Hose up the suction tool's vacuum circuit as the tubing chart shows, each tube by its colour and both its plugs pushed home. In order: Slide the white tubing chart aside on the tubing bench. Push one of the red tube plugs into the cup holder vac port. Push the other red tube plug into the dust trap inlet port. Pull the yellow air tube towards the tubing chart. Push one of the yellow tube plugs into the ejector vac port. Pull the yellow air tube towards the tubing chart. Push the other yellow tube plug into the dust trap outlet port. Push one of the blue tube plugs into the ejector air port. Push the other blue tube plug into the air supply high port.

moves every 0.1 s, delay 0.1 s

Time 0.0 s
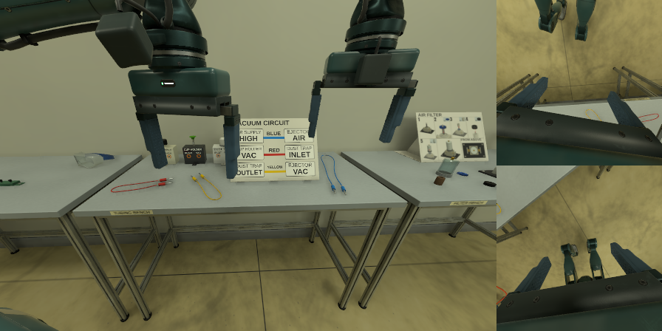C525 R545523327500600499596500473110e576484260 L481529308500600499404501526110e410492290 E515525

hold
R500499500 L500499500
R500495500e500495500 L500495500e500495500
R500490500e500489500 L500490500e500489500
R500484500e500484500 L500484500e500484500
R500481500e500481500 L500481500e500481500
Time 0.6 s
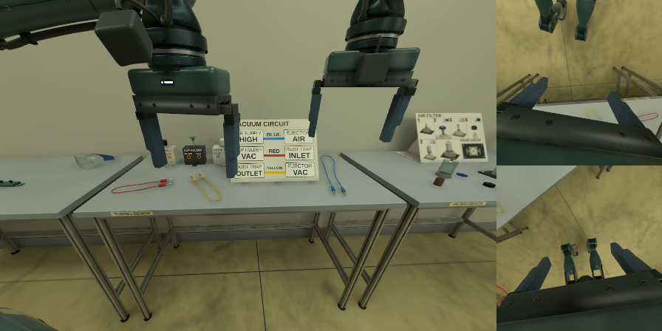C525 R545522327500600499596500473110e576483260 L481529308500600499404501526110e410492290 E515525

R500476500e499479500 L500476500e501478500
R500474500e499478501 L500474500e501477500
R500475500e499478500 L500475500e501477500
R500476500e499478500 L500476500e501477500
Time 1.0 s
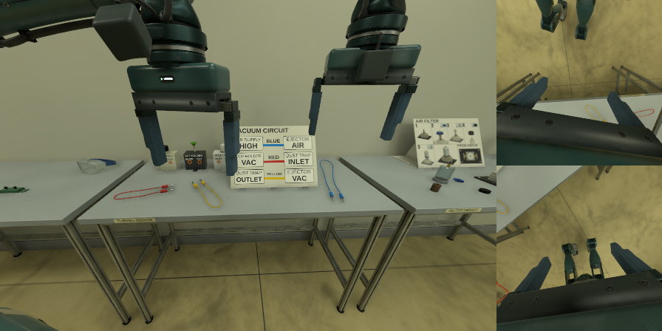C525 R545521327500600499596500473110e576482260 L481528308501600499404501526110e410491290 E515525

R500479500e500478500 L500479500e500479500
R500479500e500479500 L500479500e500479500
R500480500e501479500 L500481500e500480500
R500478500e500479500 L500479500e500479500
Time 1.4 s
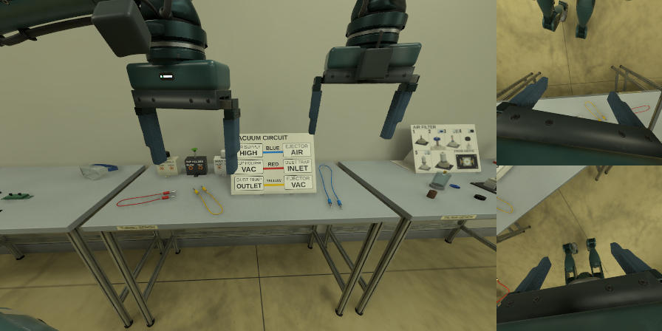C525 R545521327500600499596500473110e576482260 L481527308501600499404501526110e410491290 E515525

R500480500e500479500 L500479500e500479500
R500479500e500479500 L500478500e500479500
R500479500e500478500 L500479500e500478500
R500478500e500478500 L500479500e500478500
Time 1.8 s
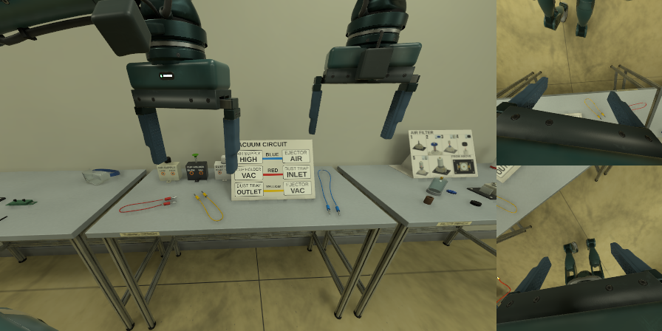C525 R545521327500600499596500473110e575482260 L481527308500600499404501526110e410491290 E515525

R500478500e500479500 L500478500e500479500
R500479500e500479500 L500479500e500479500
R500480500e500479500 L500480500e500479500
R500480500e500479500 L500480500e500479500
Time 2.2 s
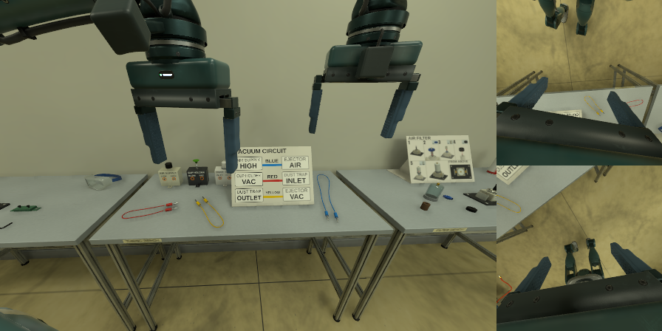C525 R545521327500600499596500473110e575482260 L481527308500600499404501526110e410491290 E515525

R500479500e500479500 L500479500e500479500
R500479500e500479500 L500479500e500479500
R500479500e500479500 L500479500e500479500
R500479500e500479500 L500480500e500479500
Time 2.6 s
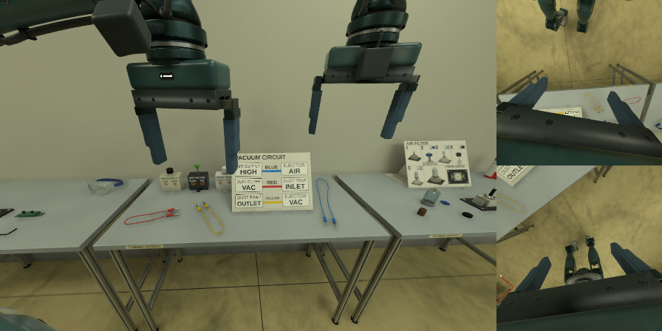C525 R545521327500600499596500473110e575482260 L481527308500600499404501526110e410491290 E515525

R500479500e500479500 L500479500e500479500
R500480500e501479500 L500480500e499479500
R500484500e502479500 L500483500e498480501
R500489500e502483500 L500489500e498484501
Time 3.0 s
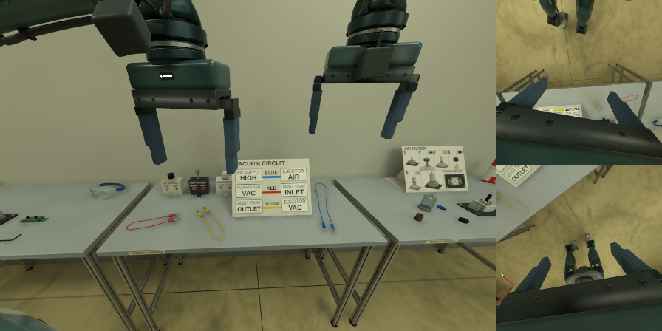C525 R545521327500600499596500473110e576482260 L481528308500600499404501526110e410491290 E515525

R500495500e501491500 L500495500e499492500
hold
hold
hold
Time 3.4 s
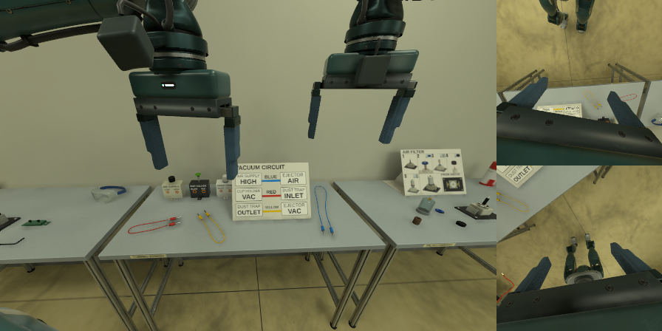C525 R545523327500600499596500473110e576484260 L481529308500600499404501526110e410493290 E515525

R500499500
L500499500 B503501499
B509503497
B519507495
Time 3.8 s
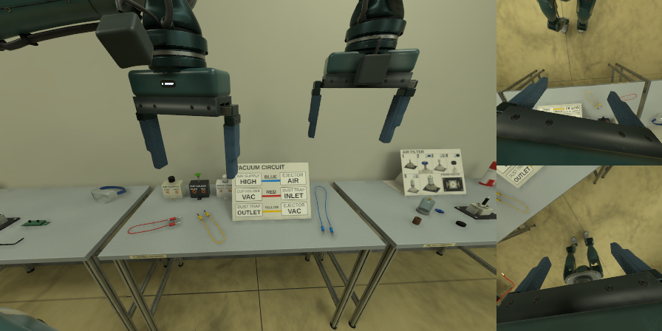C524 R545522327500600499596500473110e576484261 L481529308500600500404501526110e410493291 E515525

B530510492
B539513489
B547516487
B554518485
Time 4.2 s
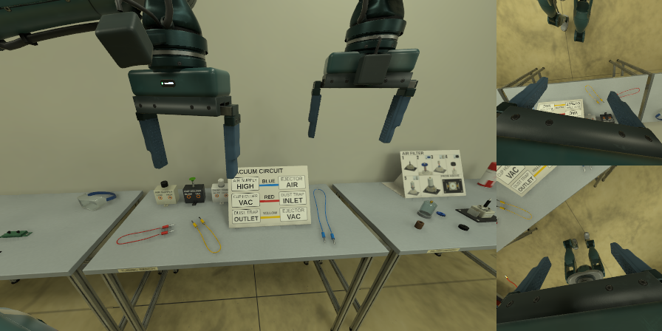C525 R545523327500600499596500473110e576484258 L481529308500600499404501526110e410492288 E515525

B560520484
B564521483
B566522482
B568522481
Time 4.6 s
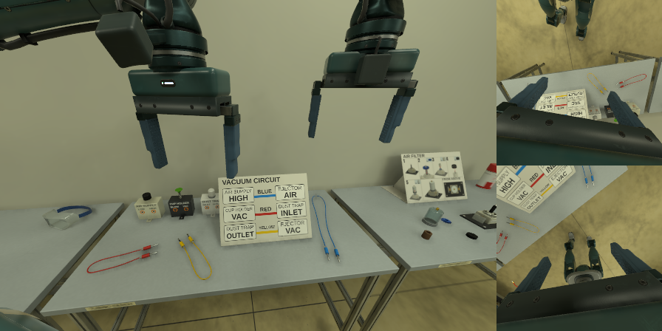C525 R545523327500600499596500473110e576484260 L481529308500600499404501526110e410492290 E515525

B567522481
B565521482
B562520483
B557519484
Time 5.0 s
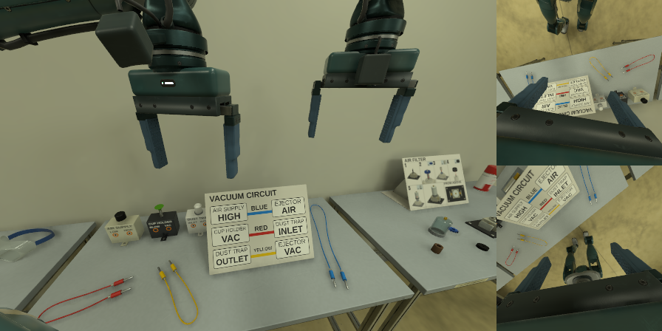C525 R545523327500600499596500473110e576484260 L481529308500600499404501526110e410492290 E515525

B551517486
B543515488
B535512490
B526509493
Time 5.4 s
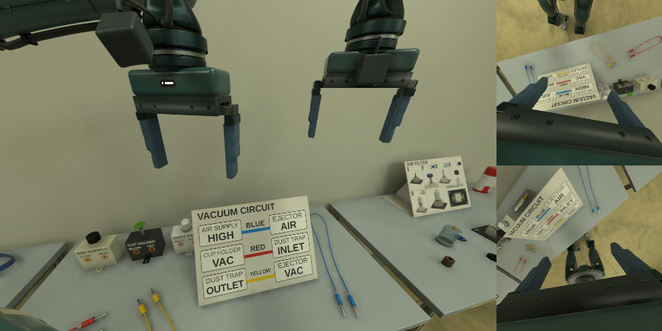C525 R545523327500600499596500473110e576484260 L481529308500600499404501526110e410492290 E515525

B516505496
hold
hold
hold
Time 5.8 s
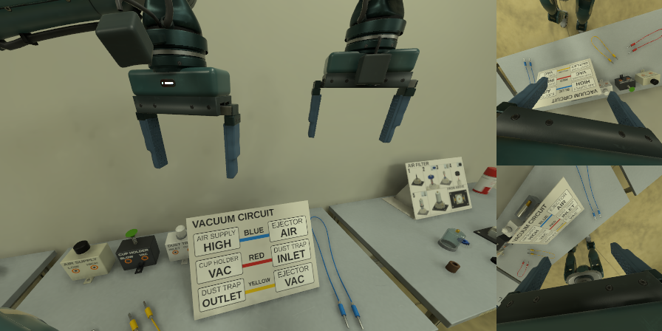C525 R545523327500600499596500473110e576484260 L481529308500600499404501526110e410492290 E515525

hold
hold
hold
hold
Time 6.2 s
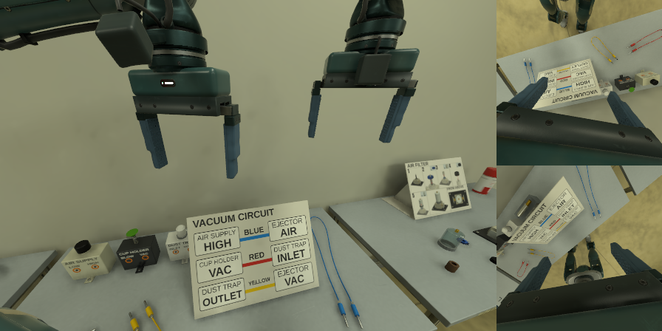C525 R545523327500600499596500473110e576484260 L481529308500600499404501526110e410492290 E515525

hold
E504510
E514534
E525562
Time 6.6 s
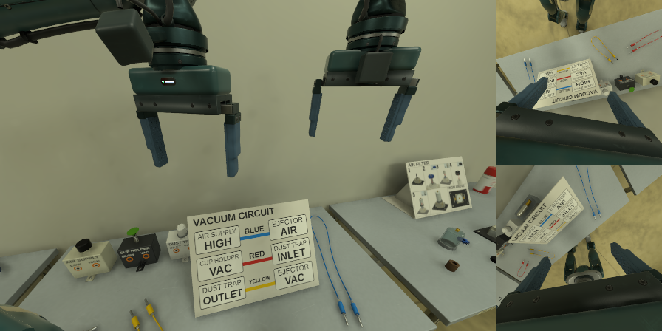C527 R547522326500600499596500472110e577483259 L482528309500600499404501528110e411492292 E516527

E532579
E529573
E519548
hold
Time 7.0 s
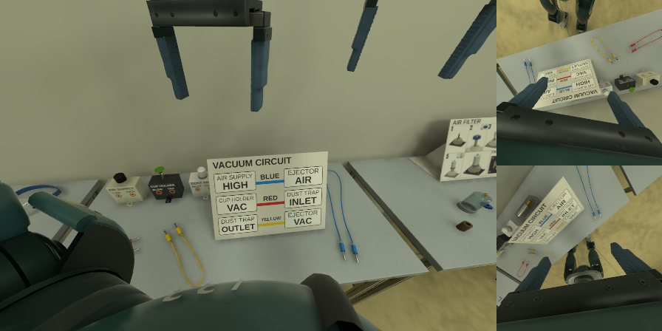C544 R558516322500600499592500461110e580477252 L492522312500600499408501539110e419486304 E523544

hold
hold
hold
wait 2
L502506506499494502460
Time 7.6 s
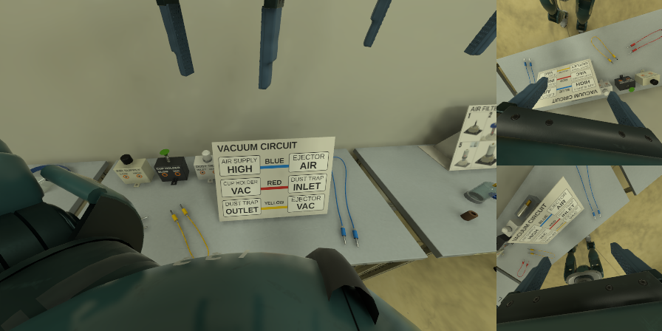C545 R559515322500600499591500460110e580476251 L493522313500600499408501540110e419485306 E524546

L505513514498486504460
L509523526496474507460
L512531535494464510460e529498512
L514538541492457511460e535501517
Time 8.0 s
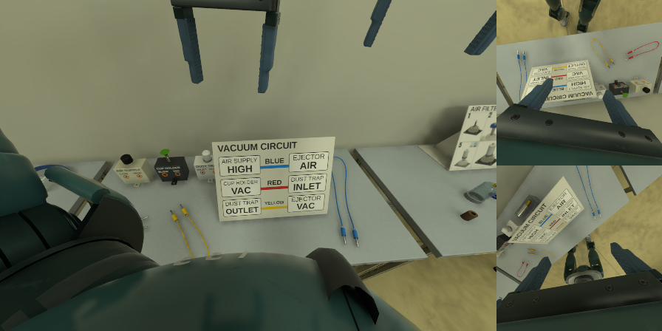C545 R559515322500600499591500460110e580476252 L495529320494600494401495515083e427485310 E524546

L516541544490454511461e537508522
L516543546488452509500e536517526
L516543547487451506500e529529530
L516542546486450503500e519540533
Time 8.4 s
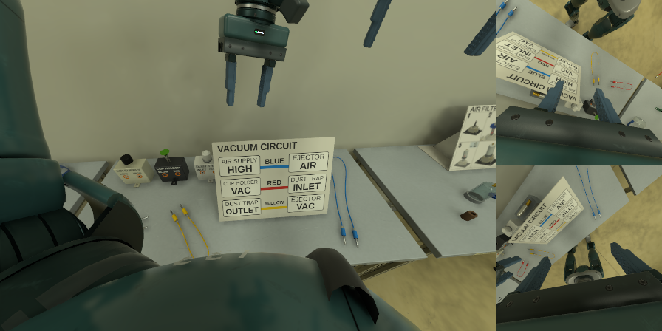C545 R559515322500600499591500460110e580476251 L502546338490595472415477453047e442492320 E524546

L516542546485450501500e512547532
L517543546485449499500e505551528
L517543545486450497500e499549522
L518543540488453495500e494541515
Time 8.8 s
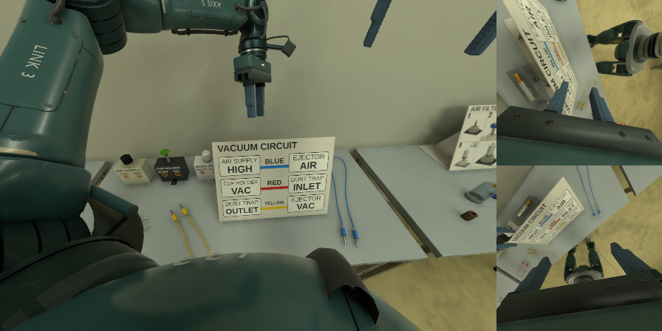C545 R559515322500600499591500460110e580476251 L509563357516587453465460415040e445512332 E524546

L518540532491460494500e492531509
L515532518494473495500e493520505
L511523507497485497500
L507511501500494498500
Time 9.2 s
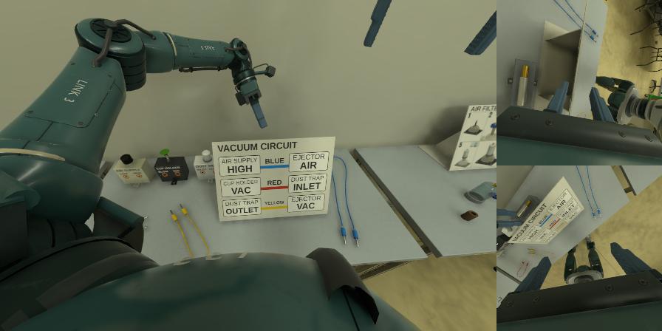C545 R559515322500600499591500460110e580476251 L515579368543579457505450414040e443521334 E524546

hold
hold
hold
L503505497500500500494
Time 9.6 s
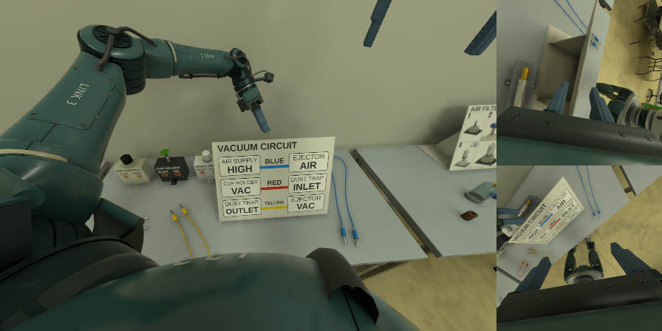C545 R559515322500600499591500460110e580476251 L516581368546579459507450414040e443522335 E524546

L507511494
L510516492
L511518491
L511519491
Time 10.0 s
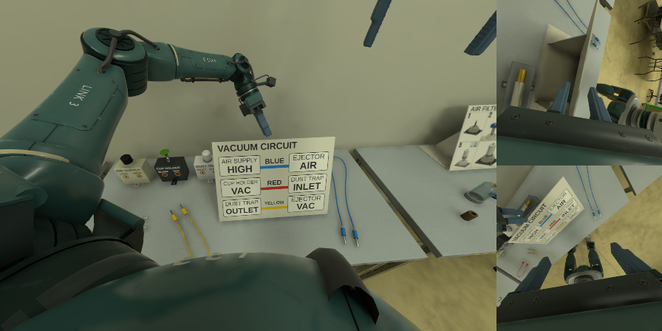C545 R559515322500600499591500460110e580476251 L519585366546579459507450414034e444524335 E524546

L509516492
L507513494
L506510495
L504506497
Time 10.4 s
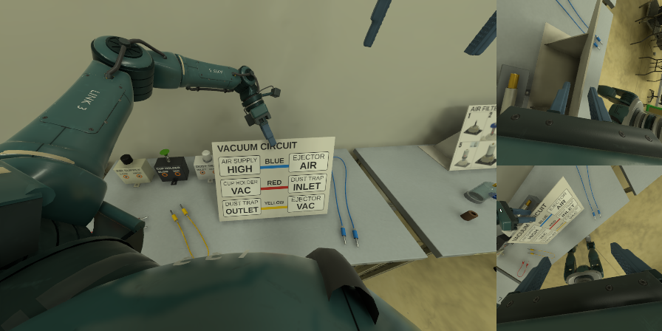C545 R559515322500600499591500460110e580476251 L523592362546579458507450414034e445526336 E524546

L501502499500500499500
hold
L499499500499500500466
hold
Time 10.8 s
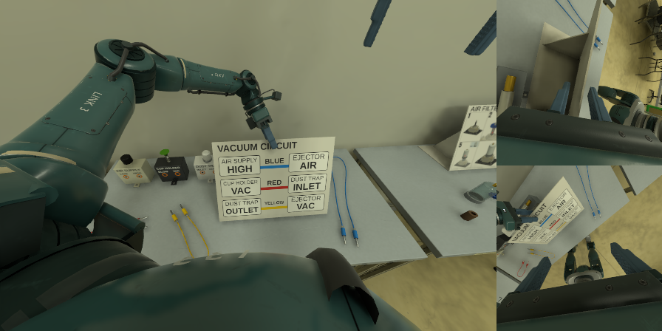C545 R559515322500600499591500460110e580476251 L523593362546578458507450414034e445526336 E524546

L501500500
hold
hold
hold
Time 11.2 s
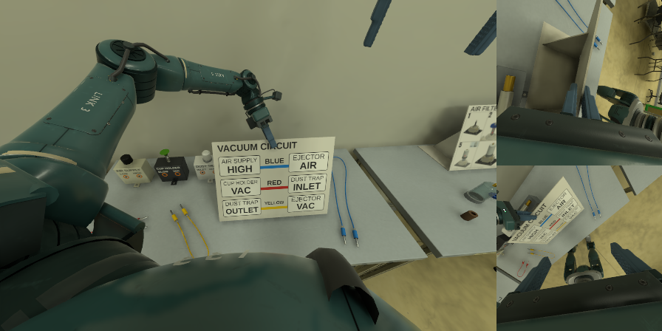C545 R559515322500600499591500460110e580476252 L524592362546578458507449414003e445526336 E524546

hold
hold
L499499497501499500500
L499496492501498500500
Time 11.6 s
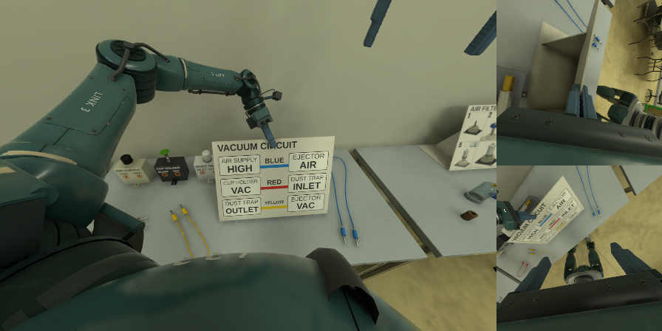C545 R559515322500600499591500460110e580476251 L523592361546578458507450414003e445526336 E524546

L499495488500496500500
L500495485500496500500
L499497484499496500500e484497497
L499499485499496500500e485501498
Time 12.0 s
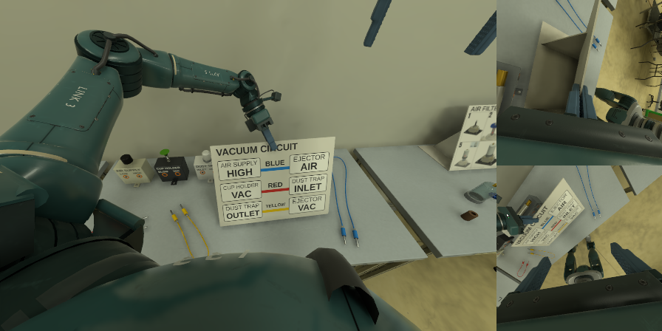C545 R559515322500600499591500460110e580476251 L523591356548579462513451414003e439523334 E524546

L499502487499497499500e490501499
L500504489499498499500
L500503493
L500502497499499500500
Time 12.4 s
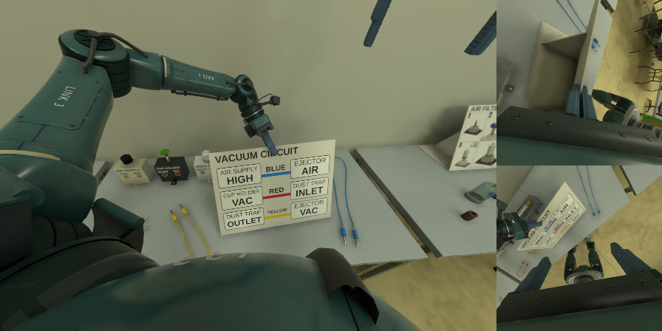C545 R559515322500600499591500460110e580476251 L523592351550578463515450415003e436523334 E524546

hold
hold
L500502500501500500527
hold
hold
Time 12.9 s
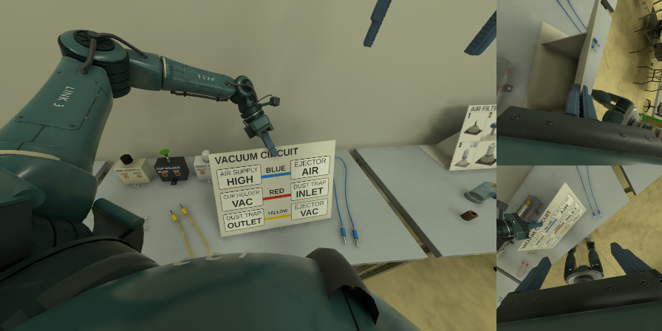C545 R559515322500600499591500460110e580476251 L523592351550578463515450415008e435523334 E524546

hold
hold
hold
L499498501
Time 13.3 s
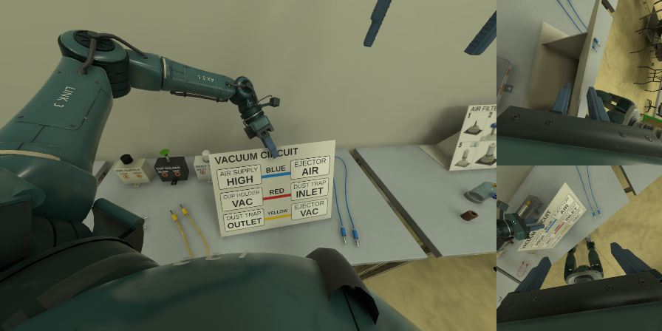C545 R559515322500600499591500460110e580476251 L523593351550578463515450415030e435523334 E524546

L496493503
L492487506
L486481508
L480477509
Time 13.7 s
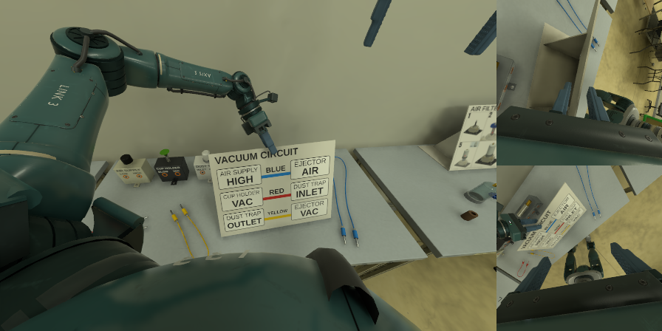C545 R559515322500600499591500460110e580476251 L520588353550578463515450415030e433521333 E524546

L468474506
L457477501500499500500
L445489499501499501500e453504482
L439503500
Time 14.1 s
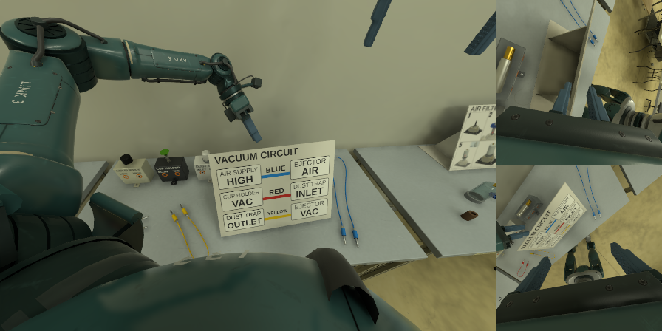C545 R559515322500600499591500460110e580476252 L503579355550579465517451414030e418520327 E524546

L438515503501500501500
L440523506501499500500e461524480
L442529503502499501500e465524479
L443532500503499501500e468521477
